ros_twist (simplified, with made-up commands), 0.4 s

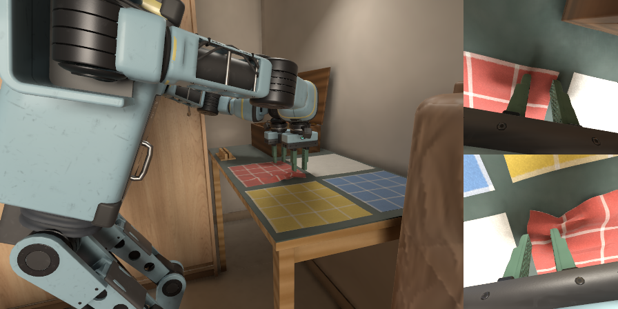R 560 81 810, 0 0 -100, -100 0 0, 28. L 562 254 793, 0 0 -100, 100 0 0, 28. Base. Camera 151 -660 1073, 22 95 -24, 97 -24 -6

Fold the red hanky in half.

right_twist: {linear: {x: -0.001, y: 0.002, z: -0.032}, angular: {x: 0.00, y: 0.00, z: 0.00}}
right_gripper: {position: 0.028}
left_twist: {linear: {x: 0.000, y: 0.000, z: 0.000}, angular: {x: 0.00, y: 0.00, z: 0.00}}
left_gripper: {position: 0.028}
cmd_vel: {linear: {x: 0.000, y: 0.000}, angular: {z: 0.000}}
